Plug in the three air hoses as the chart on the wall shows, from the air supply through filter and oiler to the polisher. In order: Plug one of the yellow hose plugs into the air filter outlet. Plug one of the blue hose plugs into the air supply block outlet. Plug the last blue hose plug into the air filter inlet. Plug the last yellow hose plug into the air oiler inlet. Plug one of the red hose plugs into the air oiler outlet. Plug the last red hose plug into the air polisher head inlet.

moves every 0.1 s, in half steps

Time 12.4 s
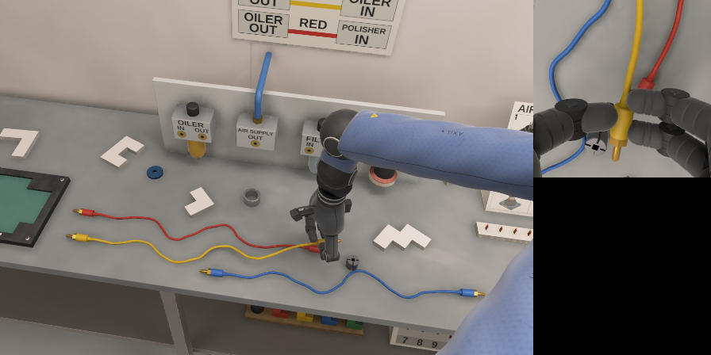C548 R540733406500600500474500597007t500485658i515513659m485515659e614602341

R503460532500460500500
R501460532500460500500
R503462532500460500500
R503462530500462498500
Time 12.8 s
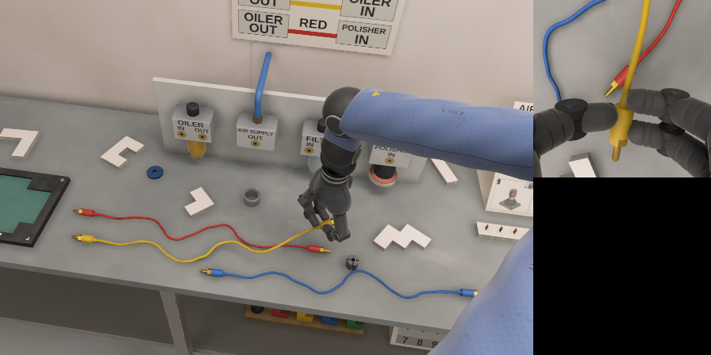C548 R541726413499600499448500585007t500485658i515513659m485515659e612596343

R503462532500462498500e484474511
R503460532500460500500e482472511
R503462532500460500500e482474511
R503462534500462500500e482476511
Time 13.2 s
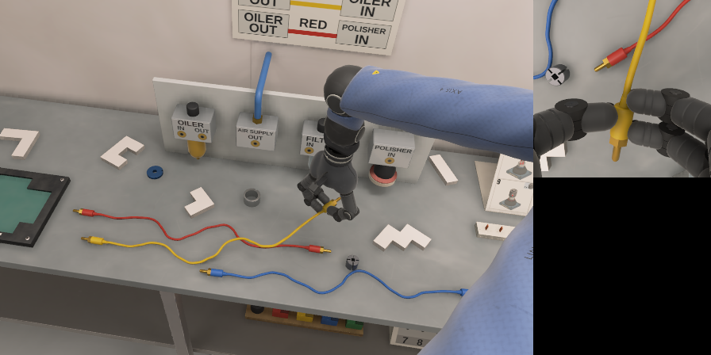C548 R542718421499600499425500567007t500485658i515513659m485515659e608589345

R503470536500462500500e479480515
R506474540500460498500
R504482544500460498500
R504492546502462500500
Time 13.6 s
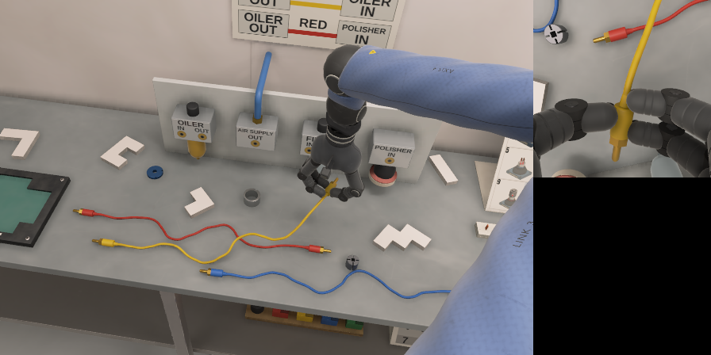C548 R544713429500600499410500543007t500485658i515513659m485515659e603585349

R506506544502462500500
R506514542500460498500
R504518540500460498500
R502516540502464500500e467506529
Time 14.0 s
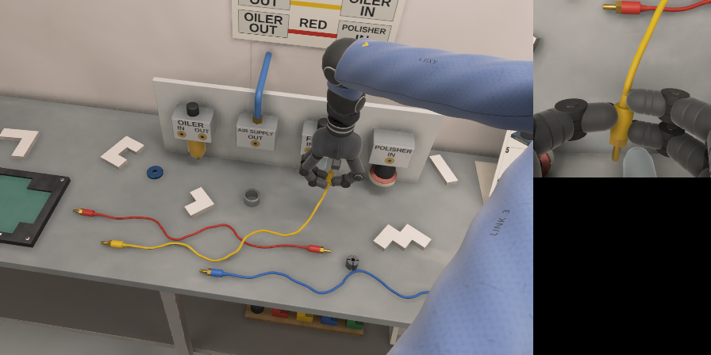C548 R545716439500600498401500515007t500485658i515513659m485515659e597586354

R506510544502478500500
R506502548502490500500
R503500530
hold
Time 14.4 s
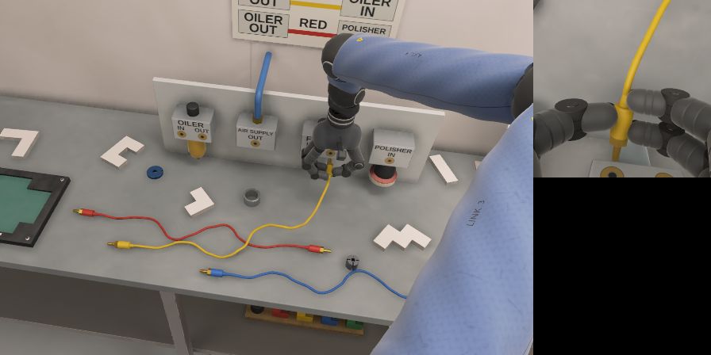C548 R546719448500600498400500505007t500485658i515513659m485515659e591586359

hold
R500494496
hold
hold
